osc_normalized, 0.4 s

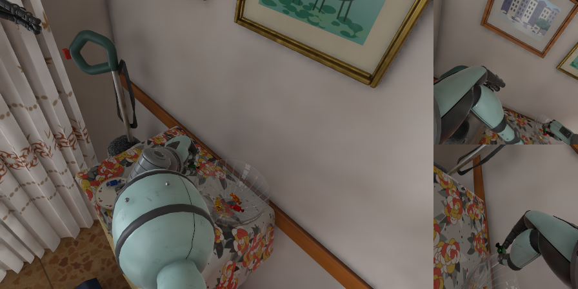R 637 -70 1033, 50 -14 -85, 57 79 21, 3, tips 15 35 124, 16 61 125, 7 45 63, -10 43 55. L 436 286 1282, 35 -79 -50, -92 -40 -1, 96, tips 15 12 123, 21 -106 124, 4 -106 125, -13 -107 122. Camera 363 -388 1527, 54 47 -70, 73 -68 10

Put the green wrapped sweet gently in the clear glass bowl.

[0.253, -0.246, -0.120, 0.075, -0.018, -0.209, 1.00, 0.000, 0.000, 0.000, 0.000, 0.000, 0.000, 0.000, 0.000, 0.000, 0.000, 0.000, 0.000, 0.000, 0.000, 0.000, 0.000, 0.000, 0.000, -1.00, 0.000, 0.000, 0.000, 0.000, 0.000, 0.000, 0.000, 0.000, 0.000, 0.000, 0.000, 0.000]
